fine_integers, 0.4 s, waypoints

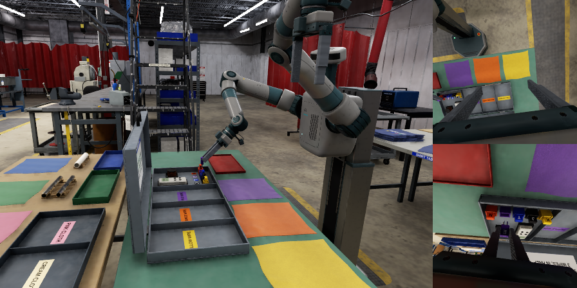R 646 -77 106, 70 0 -72, 5 100 4, 24. L 459 562 526, 0 0 -100, 0 100 0, 128. Base. Camera 862 1320 537, -19 -95 -24, -98 19 2
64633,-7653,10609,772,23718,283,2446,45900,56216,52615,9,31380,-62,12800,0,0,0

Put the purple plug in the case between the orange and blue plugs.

64930,-7732,9453,63,23539,57,2035,45893,56176,52643,6,31392,-31,12800,5,2,3
